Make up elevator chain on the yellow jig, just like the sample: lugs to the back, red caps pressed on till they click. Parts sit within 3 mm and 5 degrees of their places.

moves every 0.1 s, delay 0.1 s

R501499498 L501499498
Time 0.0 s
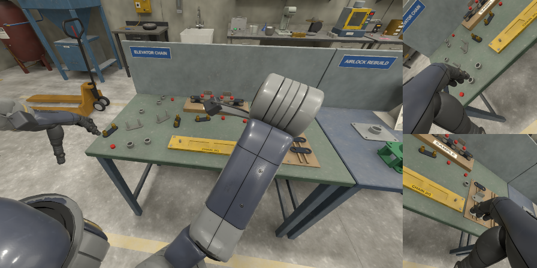C543 R533582322500600500532500595096t515488623i521606624m504606625r487607622l472604602e490582254 L414585328500600500468500405096t515512623i521394624m504394625r487393622l472396602e390597265 E519542

R501499499
R502499500
R503499502501500501500
R504499505503500502500e505503507
R506498507503501503500e507505511
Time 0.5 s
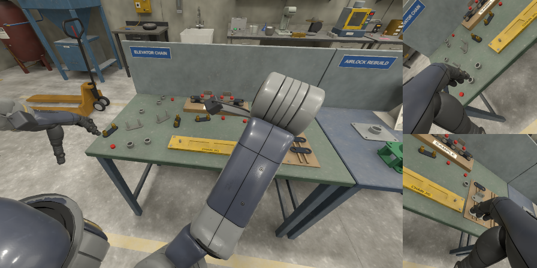C543 R534581323500600500532500595096t515488623i521606624m504606625r487607622l472604602e490581255 L414585328500600500468500405096t515512623i521394624m504394625r487393622l472396602e390597265 E519542

R508497509504501503500e508504512
R510496511505501503500e510504514
R512495512505501504500e512504517
R513495514506500504500e515505519
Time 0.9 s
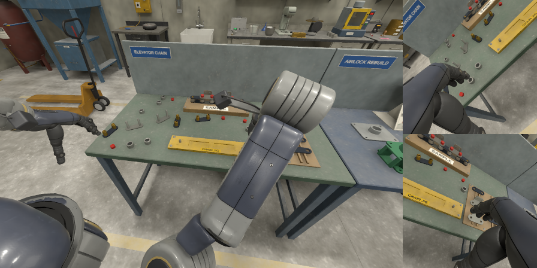C543 R536580327495600506533496594096t515488623i521606624m504606625r487607622l472604602e494583260 L414585328500600500468500405096t515512623i521394624m504394625r487393622l472396602e390597265 E519542

R516494516507500505500e517507520
R518493516507501505500e520507521
R521492516508501505500e523508522
R523492516508500505500e525509522
